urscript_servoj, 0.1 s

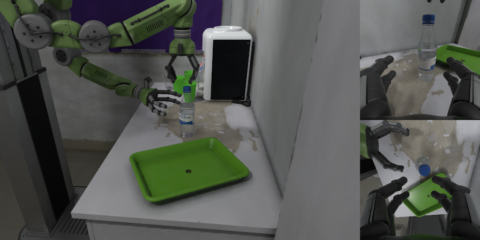R joints -22 22 47 43 119 148 146, 572 -1 259, 0 -1 -100, 100 -7 0, 50, tips 18 -33 146, 18 33 147, -18 33 147, -18 -33 147. L joints -9 -35 32 72 140 -18 -46, 514 77 119, 92 -35 -16, -36 -93 -4, 110, tips 18 63 147, 18 -63 146, -18 -63 146, -18 63 146. Torso joints 771. Camera 670 -963 551, -10 89 -43, 99 11 -1
servoj([-0.3821, 0.3882, 0.8214, 0.7580, 2.0819, 2.5878, 2.5408]) # right
rq_move(154) # right
set_thumb([0.018, -0.033, 0.146]) # right
set_index([0.018, 0.033, 0.147]) # right
set_middle([-0.018, 0.033, 0.147]) # right
set_ring([-0.018, -0.033, 0.147]) # right
servoj([-0.1649, -0.6156, 0.5659, 1.2618, 2.4370, -0.3157, -0.8005]) # left
rq_move(32) # left
set_thumb([0.018, 0.063, 0.147]) # left
set_index([0.018, -0.063, 0.146]) # left
set_middle([-0.018, -0.063, 0.146]) # left
set_ring([-0.018, 0.063, 0.146]) # left
set_torso([0.771])

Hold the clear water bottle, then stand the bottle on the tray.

servoj([-0.3958, 0.4597, 0.7433, 0.7613, 2.1010, 2.5756, 2.6552]) # right
rq_move(153) # right
servoj([-0.0961, -0.5629, 0.5756, 1.1488, 2.3636, -0.5082, -0.6512]) # left
set_thumb([0.018, 0.063, 0.146]) # left
